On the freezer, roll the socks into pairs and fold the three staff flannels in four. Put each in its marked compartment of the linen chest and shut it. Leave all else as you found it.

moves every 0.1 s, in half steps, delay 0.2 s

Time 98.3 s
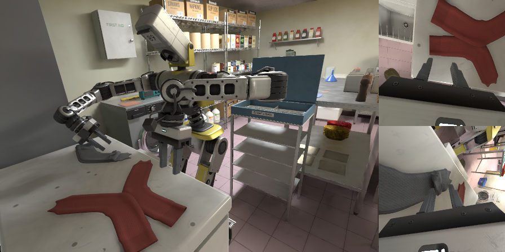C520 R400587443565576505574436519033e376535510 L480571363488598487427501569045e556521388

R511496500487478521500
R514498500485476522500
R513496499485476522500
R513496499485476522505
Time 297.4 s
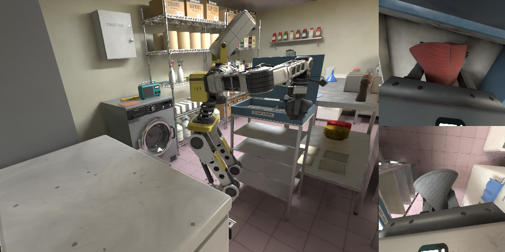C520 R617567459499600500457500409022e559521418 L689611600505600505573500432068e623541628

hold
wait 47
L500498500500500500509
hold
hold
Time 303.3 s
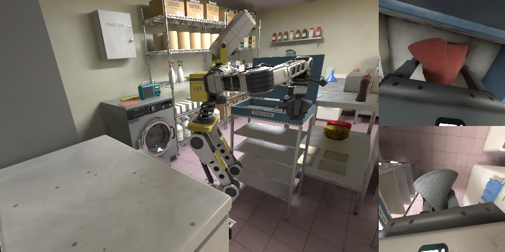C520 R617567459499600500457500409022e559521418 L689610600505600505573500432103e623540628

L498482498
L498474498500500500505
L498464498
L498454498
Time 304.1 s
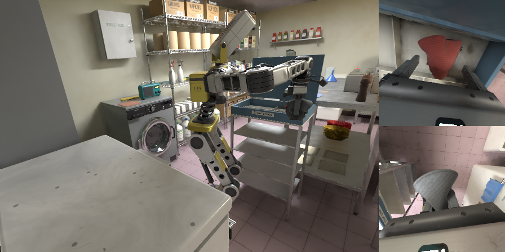C520 R617567459499600500457500409022e559521418 L688597599505600505573500432105e623536630

L498476500
hold
L500498500
L500500500
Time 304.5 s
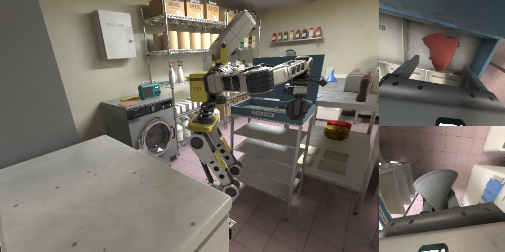C520 R617567459499600500457500409022e559521418 L687589598505600505573500432105e622533631

L500500500500500500503
L498498498500504500500
L495494495500508500495e497492503
L490486488500516498500e492488510
L484480480499528494500
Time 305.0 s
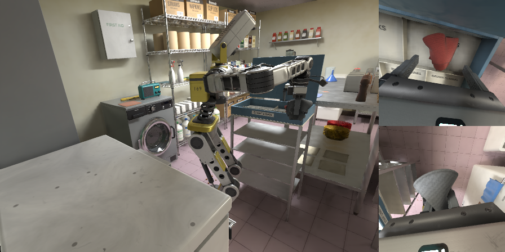C520 R617567459499600500457500409022e559521418 L687589598505600505572500431108e622533632

L481474475499534494495
L479468473499534494500
L479470473499534494495
L479474473499534494500
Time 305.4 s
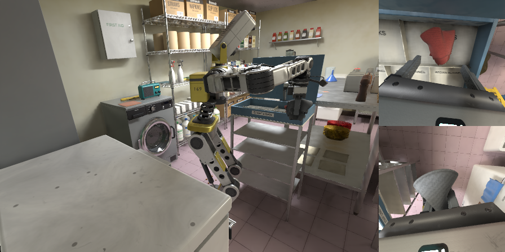C520 R617567459499600500457500410022e559521418 L684585594509599504558497419098e620531634

L481478475499534496495
L481480474499536496500
L481482475499536494494
L481486475499534494500
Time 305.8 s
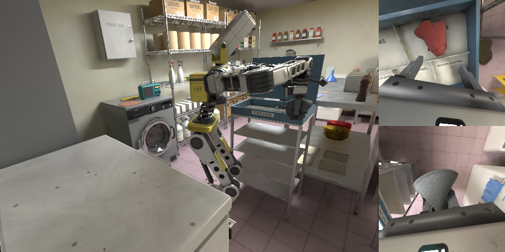C520 R617567459499600500457500409022e559521418 L680579588515599500535495407088e618530637

L482490478501534494497
L484492480501534494495
L485494485506532493500
L487498485510532492500e500490502
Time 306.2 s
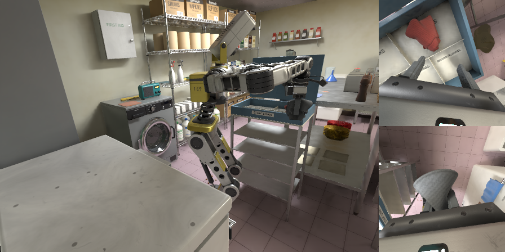C520 R617567459499600500457500409022e559521418 L675576583519598496509494401079e617530639

L489498483512532492500
L487498483510532492496
L487500483510532492500
L489498483512532492500
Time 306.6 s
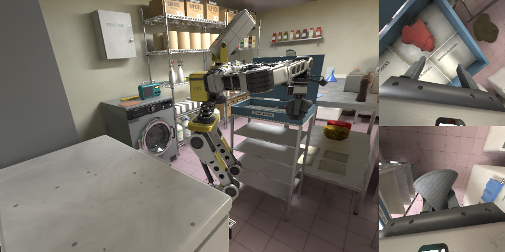C520 R617567459500600500457500409022e559521418 L673575580523597496484500401077e617528639

L490498481512532490500
L488498481512532490496
L488498481512530492500
L490498481512530492500
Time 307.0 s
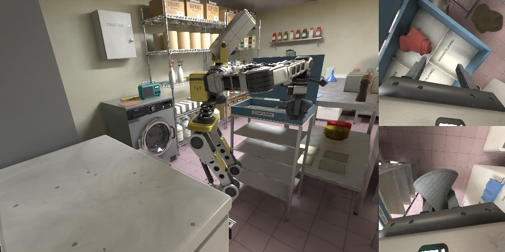C520 R617567459499600500457500409022e559521418 L670574576529596498461510408073e617528639

L490498481510532490500
L490498481510532490496
L492498482512532492500
L492498480512532492500
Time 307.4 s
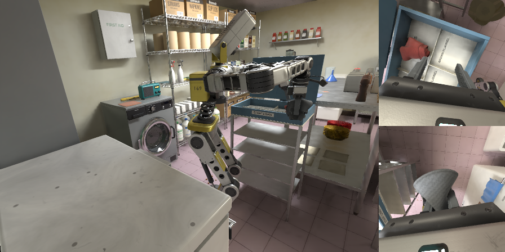C520 R617567459499600500457500410022e559521418 L668574572536593499442521421069e618528638

L492498482512532492500
L492498482512532490496
L494498482512532490500
L495498483510532492500
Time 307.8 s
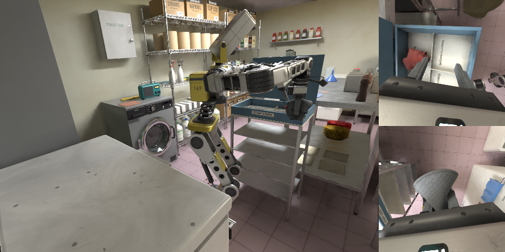C520 R617567459499600500457500409022e559521418 L666574568541591498427532440065e618528637

L495498483510532492500e502494498
L495498485512532490496e501494496
L495498483512532490500e503496497
L495498483512532492500e503500497
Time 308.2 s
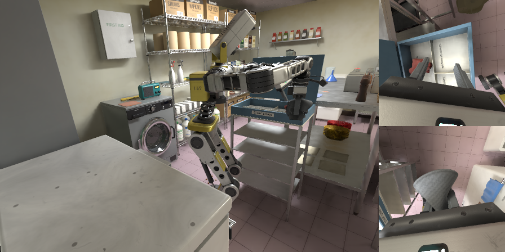C520 R617567459499600500457500409022e559520418 L664573564546588495417541462061e619528636

L495498483512532492500e500494500
L497500483510532490495e500498500
L497498483510532490500
L497500485512530492500
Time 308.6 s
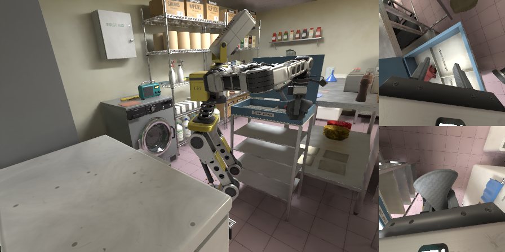C520 R617567459499600500457500409022e559521418 L663573560550586491414549487057e619527636

L499500485512530492500
L499498485512532490500
L498498489510526492500
L499500494505518495503
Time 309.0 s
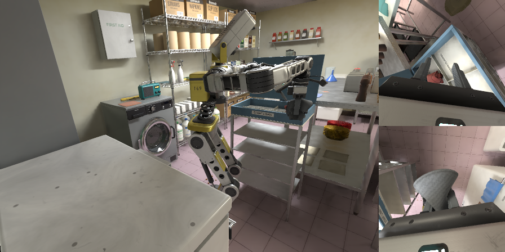C520 R617567459500600500457500410022e559521418 L663573557553583486417555511052e620527635

L501500496502510498500
L500500498500504500495
hold
hold
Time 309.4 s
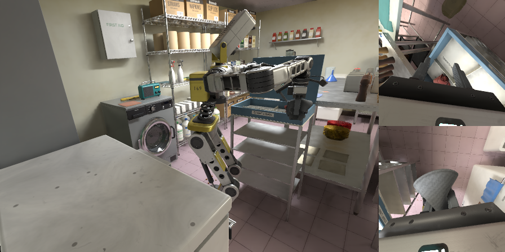C520 R617567459499600500457500409022e559521418 L663573555555582482422557526055e619527636

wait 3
B500500505
B500500512
B500500520
R500500502500498500500 L500500502 B500500528
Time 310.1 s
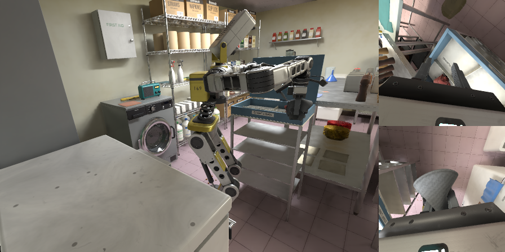C520 R618567459499600500458500409022e560521418 L663572556555582482422557526050e619527636

B500500536
R501500502 B500500544
L499500502 B500500551
B500500557
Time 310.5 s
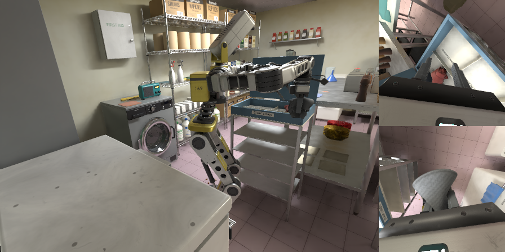C520 R624567467499600500466500406022e569521421 L661572566556582486421557520050e610527643

L499500502500498500500 B500500562
B500500567
B500500572
B500500576
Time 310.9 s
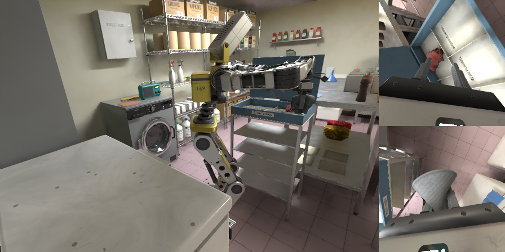C520 R635567484499600500482500402022e589521429 L655572588557582496418558506050e592527655

B500500579
B500500581
B500500582
B500500583
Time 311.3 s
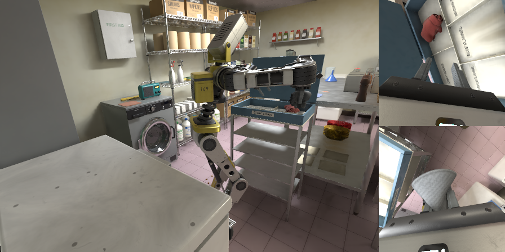C520 R645567509499600500505500400022e613521445 L641572615557582509419558487050e565527666

B500500583
B500500582
B500500580
B500500578
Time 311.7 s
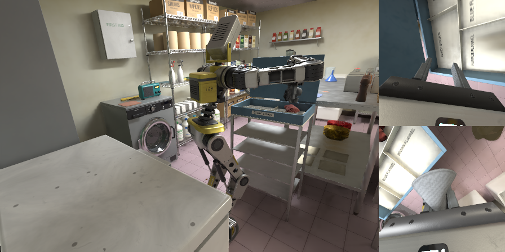C520 R650567538499600500530500404022e634521468 L619572640553582523425558467050e532527670

B500500574
B500500570
B500500565
B500500560
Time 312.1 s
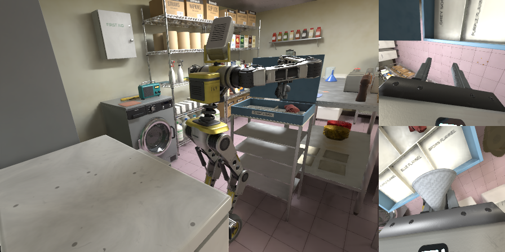C520 R647567566499600500551500414022e648521494 L593572657546582535435558450050e502527667

B500500554
B500500548
L502500500 B500500541
B500500533
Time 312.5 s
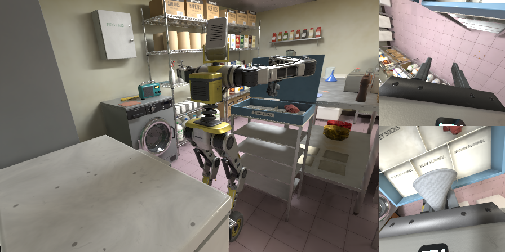C520 R641567587499600500566500425022e655521517 L571572667539582543445558439050e479527659

B500500525
B500500517
R502500498 L502500498 B500500509
hold
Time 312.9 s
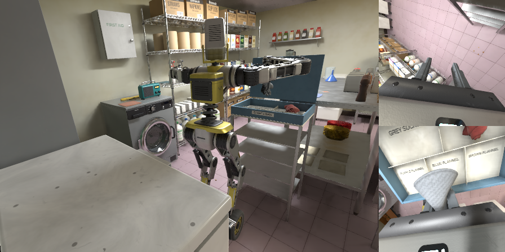C520 R635567598500600500574500432022e657521530 L557572670534582547452558434050e467527653

L502500500
hold
L500500500500502500500
hold
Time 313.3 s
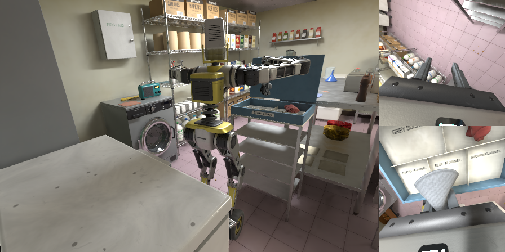C520 R634567599499600500575500433022e657521531 L556572670533582547453558433050e466527652

hold
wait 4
E493500
E471500
E439500
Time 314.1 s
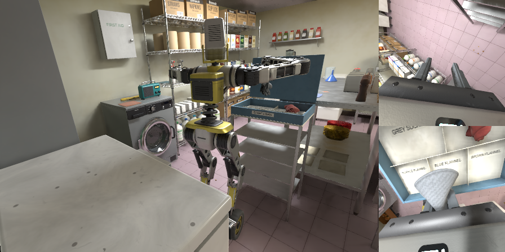C520 R634567599499600500575500433022e657521531 L556572670533582547452558434050e466527652

E405500
E382500
E375500
E386500
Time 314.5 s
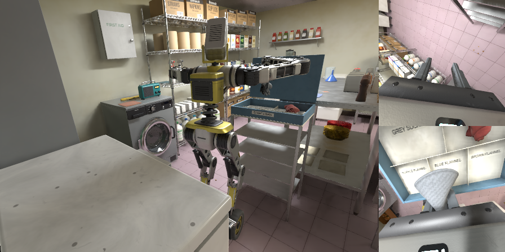C520 R634567599499600500575500433022e657521531 L556572670533582547452558434050e466527652

E414500
E449500
hold
hold
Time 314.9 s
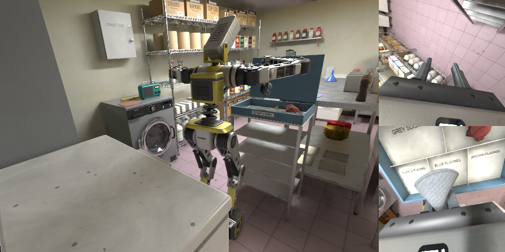C520 R634567599499600500575500433022e657521531 L556572670533582547452558434050e466527652

hold
hold
hold
hold
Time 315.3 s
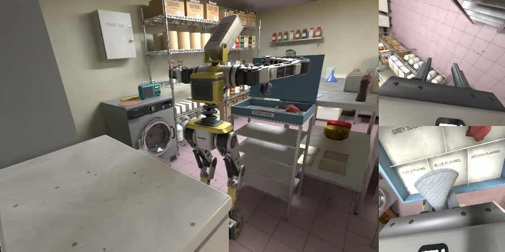C520 R634567599499600500575500433022e657521531 L556572670533582547452558434050e466527652

R502500504
R503502513
R505502525501500498500
R507502535
R509504549501500498500
R511508559503500497500
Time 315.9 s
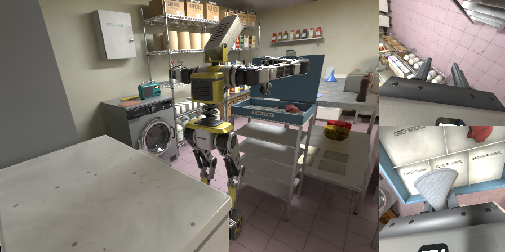C520 R635567602500600500574500433022e657521534 L556572670533582547452558434050e466527652

R512512560504500498500
R509516557504502498500
R510520553504502495500
R510522550
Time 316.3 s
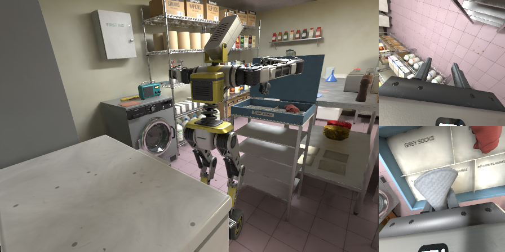C520 R637569614501600501574500433022e654521543 L556572670533582547452558434050e466527652

R510524547503500497500
R508526543504500498500
R508528540504500498500
R508528540503500497500
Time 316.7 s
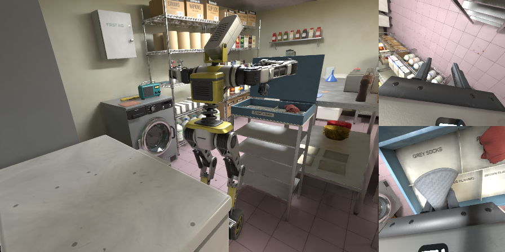C520 R640574625503600503573500432022e650523552 L556572670533582547452558434050e466527652

R508530540503500497500
R506534536
R507540535
R506546534
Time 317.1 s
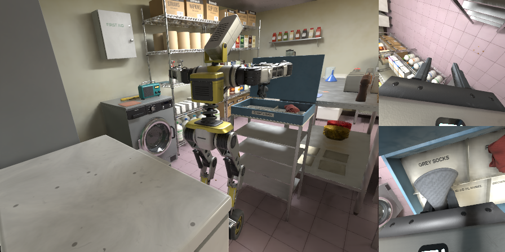C520 R641580633504600504573500432022e646526559 L556572670533582547452558434050e466527652

R504552527
R503554518
R502556510
R501554506
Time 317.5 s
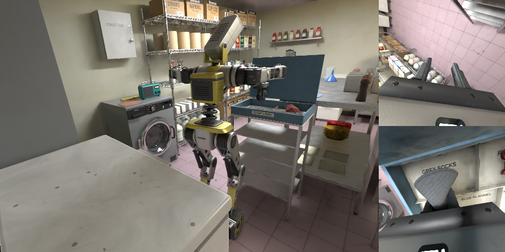C520 R643590640505600505573500432022e642531566 L556572670533582547452558434050e466527652

R500554503
R502552501
R502544501
R499536502
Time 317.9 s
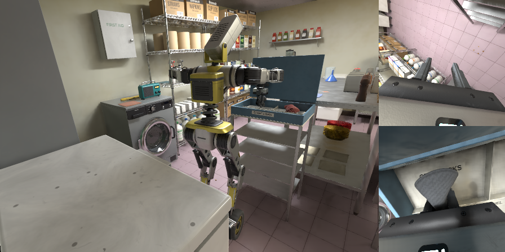C520 R643602642505600505573500432022e639537568 L556572670533582547452558434050e466527652

R499524502
R502516501
hold
hold
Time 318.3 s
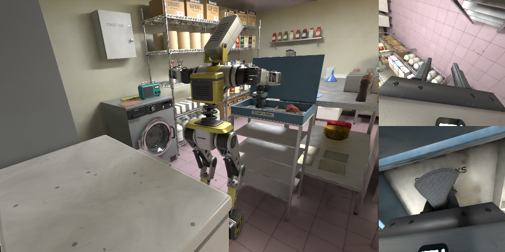C520 R643610642505600505573500432022e638541569 L556572670533582547452558434050e466527652

hold
hold
R500500500
hold
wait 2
